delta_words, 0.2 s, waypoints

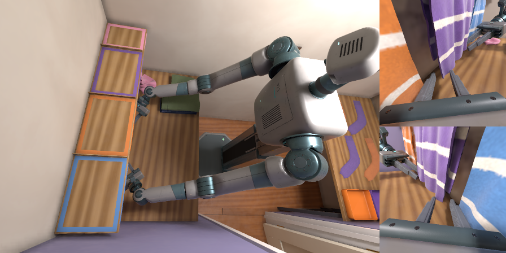R -212 1107 398, -56 42 -71, -79 0 62, 46. L -212 1112 170, -55 42 72, 79 0 61, 46. Base. Camera 1202, 16 92 35, 98 -17 0

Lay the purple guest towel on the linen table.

R left 8 near 8 tipaway 0 L left 7 down 1 away 8 tipaway 0 B500500500
